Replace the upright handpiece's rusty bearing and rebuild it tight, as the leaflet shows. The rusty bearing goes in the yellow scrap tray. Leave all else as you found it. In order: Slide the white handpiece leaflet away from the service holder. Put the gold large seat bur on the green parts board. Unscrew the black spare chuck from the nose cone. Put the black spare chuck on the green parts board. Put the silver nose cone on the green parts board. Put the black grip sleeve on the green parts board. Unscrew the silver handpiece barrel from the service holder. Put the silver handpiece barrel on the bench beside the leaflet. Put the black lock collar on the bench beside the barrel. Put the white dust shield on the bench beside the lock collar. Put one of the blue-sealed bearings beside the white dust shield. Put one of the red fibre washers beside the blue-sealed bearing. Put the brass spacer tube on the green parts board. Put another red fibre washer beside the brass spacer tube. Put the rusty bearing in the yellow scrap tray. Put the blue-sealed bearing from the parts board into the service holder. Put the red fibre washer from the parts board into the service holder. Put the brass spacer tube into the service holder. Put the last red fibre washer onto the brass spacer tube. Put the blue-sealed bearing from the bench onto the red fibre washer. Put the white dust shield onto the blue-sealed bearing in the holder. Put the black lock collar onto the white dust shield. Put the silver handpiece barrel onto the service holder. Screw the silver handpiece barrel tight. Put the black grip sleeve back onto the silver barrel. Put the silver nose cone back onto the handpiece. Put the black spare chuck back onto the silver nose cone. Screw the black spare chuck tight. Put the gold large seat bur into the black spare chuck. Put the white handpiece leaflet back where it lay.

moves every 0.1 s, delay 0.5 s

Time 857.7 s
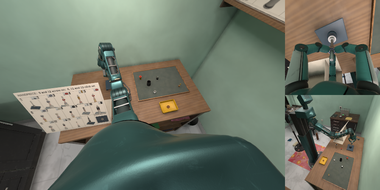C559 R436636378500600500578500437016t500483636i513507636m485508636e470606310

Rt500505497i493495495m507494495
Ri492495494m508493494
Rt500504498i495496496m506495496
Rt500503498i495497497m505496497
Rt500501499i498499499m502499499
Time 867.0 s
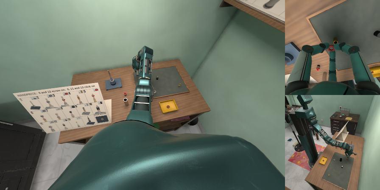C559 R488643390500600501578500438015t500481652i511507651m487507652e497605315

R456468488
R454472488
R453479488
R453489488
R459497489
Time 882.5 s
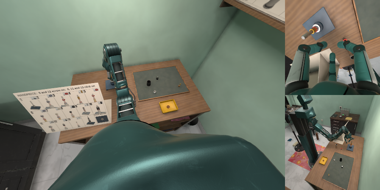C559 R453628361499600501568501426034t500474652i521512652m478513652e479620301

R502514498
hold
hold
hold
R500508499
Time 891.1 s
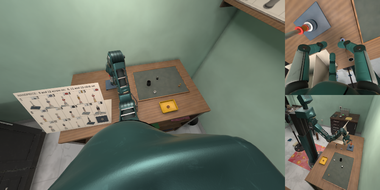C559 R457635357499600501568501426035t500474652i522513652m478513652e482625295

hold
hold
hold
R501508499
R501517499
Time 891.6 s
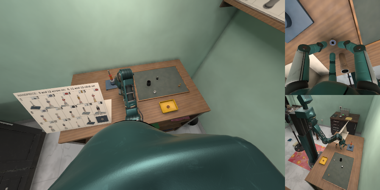C559 R464651350499600500568501426035t500474652i522513652m478513653e486633284

R501520499
R501515499
R501508499
hold
hold
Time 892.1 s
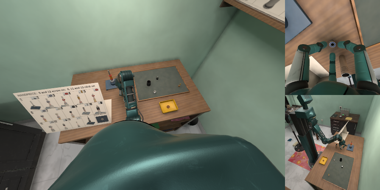C559 R464655350500600500568500426035t500474652i522513652m478513653e487634283

Rt500502500i499499500m502499500
Rt500504500i497498500m504497500
R500500499t500504500
Rt500504501i497498501m505497500
Rt500504501i497498501m505497500
Rt500505500i496498500m505497500
Rt500506500i495497500m505497500
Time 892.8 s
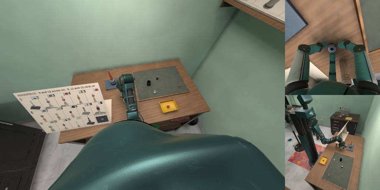C559 R465659350499600500568500426031t500476652i521512652m479512653e487635281

Rt500506500i495497500m505497500
Rt500503498i496498498m504497498
Rt500508495i490494493m511494493
Rt500513493i484491490m516491489
Rt500513493i484491490m516491489
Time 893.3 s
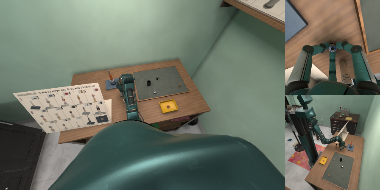C559 R464659350499600500568500426019t500482653i517510653m486508653e487635281

Ri484491491m516491490
Rm515491491
hold
hold
hold
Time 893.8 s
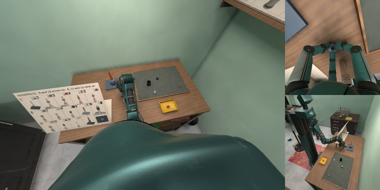C559 R464659350499600500568500426016t500484652i515509652m487507652e487635280

R500498499
R500489500
R498478502
R493466507500499500500
R487457512500498500500
R482453516500497500500
R479453519500496500500
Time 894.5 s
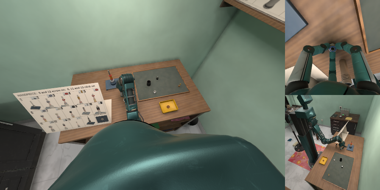C559 R464658350500600500568500426016t500484652i515509652m487507652e487635281

R477453521500496500500
R477453521500497500500
R475455523500496500500
R474461525500496500500
R470474528500495500500
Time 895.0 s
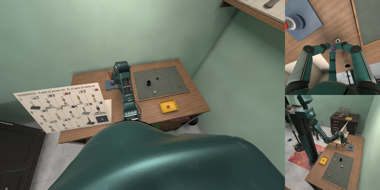C559 R457637357500600500571501429016t500484652i515509652m487507652e481624296

R469487529501495500500
R474496524501496500500
R483500516501497501500
R491502507
hold
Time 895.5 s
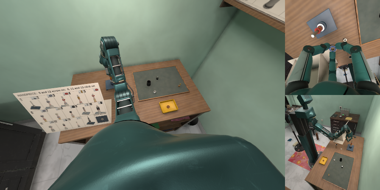C559 R444616370500600499575499434016t500484652i515509652m487507652e472604312

hold
R501500499
R501501499
R500507499
R500513498
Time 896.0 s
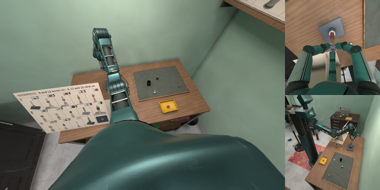C559 R436616378500600500578500438016t500484652i515509652m487507652e468596315

R500515498
R500513498
R500513499
R500516499
R501522499
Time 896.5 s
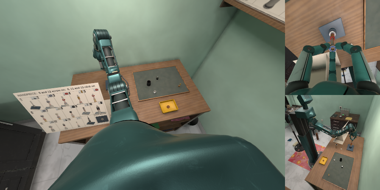C559 R436618378500600500578500438016t500484652i515509652m487507652e468597314

R501526499
R501523499
R501515499
R501507499
hold
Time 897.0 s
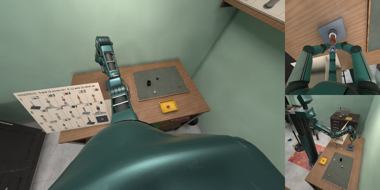C559 R435627378500600500578500438016t500484652i515509652m487507652e469602312

hold
hold
Rt500506497i492495496m508496496
Rt500499500i499500500m501500500
Ri501500500m499500500
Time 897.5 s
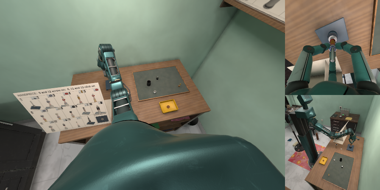C559 R435634378500600500578500438016t500484652i515509652m487507652e470605310

Rt500499500i501501500m499501500
Rt500499500i502501500m499501500
Rt500498500i502501500m498501500
Rt500493500i506503500m492504500
Rt500494500i504503500m493504500
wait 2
R500494499500501500500
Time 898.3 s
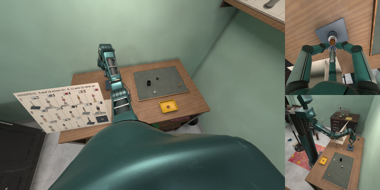C559 R436634378500600500578500438022t500480652i518510652m485509652e470605310

R500483499500504500500
R500470499500507500500
R500460499500509499500
R502460497500509499500
R505467494500507500500
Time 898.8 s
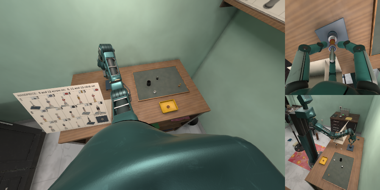C559 R436633378500600500578500438034t500475652i522513652m478513653e470605310

R512480488500505500500
R520493481
R527510474
R530525472
R530536472
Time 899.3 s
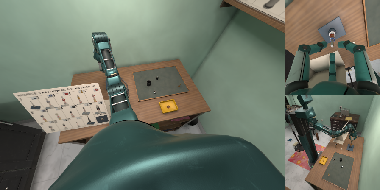C559 R436616377500600500569500428034t500475652i522513652m478513653e467598314

R529542473
R528544473
R527544474
R526544475
R524542477
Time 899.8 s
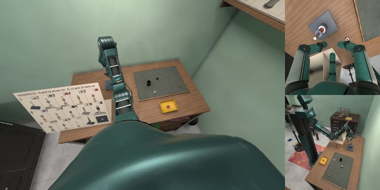C559 R449622365500600501567501426034t500475652i522513652m478513653e474612307

R518537483
R509529490
R504518496
R501508498
hold
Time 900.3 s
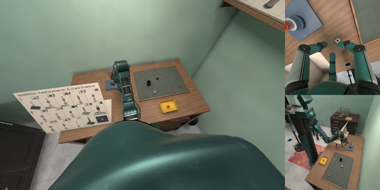C559 R462645353500600500567500426034t500475652i522513652m478513653e484630290

R500500499
hold
R500505499
R500513500
R501519499
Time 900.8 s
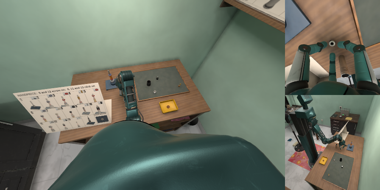C559 R465653350500600500567500426034t500475652i522513652m478513653e486633283

R501517499
R501512499
hold
hold
hold
Rt500505500i496498500m504497500
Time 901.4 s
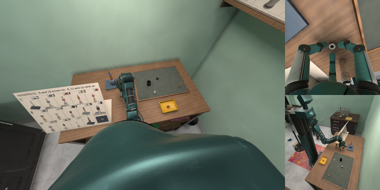C559 R465659350500600500567500426034t500475652i522513652m478513653e487635281

hold
Rt500505500i496498500m505497500
Rt500505500i496498500m505497500
Rt500505500i496498500m505497500
R500500499t500505500i496498500m505497500
Rt500505500i496498500m502499500
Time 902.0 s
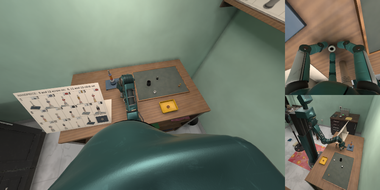C559 R465661350500600500567500426028t500478652i519511652m480511653e487635280

Rt500503498i496498498m504497497
Rt500506496i491495495m510494494
Rt500510494i486492492m515491491
hold
hold
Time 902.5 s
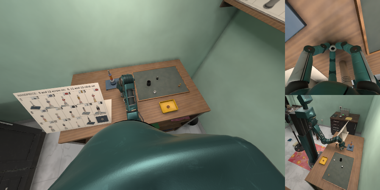C559 R465660350500600500567500426018t500484653i516509653m485509653e487635280

hold
R500489500
R498477501
R493463506501499500500
R488455510500498500500
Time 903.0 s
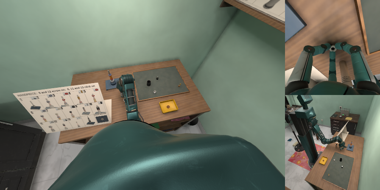C559 R465661350500600500567500426015t500485651i515508652m486508652e487635280

R483451516500497500500
R479452519499497500500
R477453521500497500500
R477452521500496500500
R475455523500496500500
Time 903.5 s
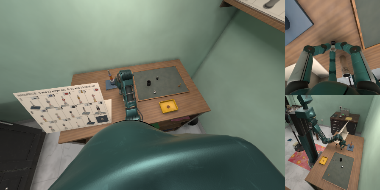C559 R462647353500600501568500427015t500485651i515508652m486508652e484630288

R473459525500496500500
R469473528501495501500
R468486530501494501500
R473496524
R482500517501497500500t500508497i486493492m514493493
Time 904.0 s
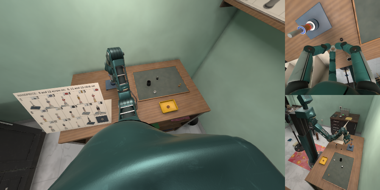C559 R451623364500600500573500432015t500486651i515508652m486508652e476612307

R491502508
hold
hold
hold
R501506499
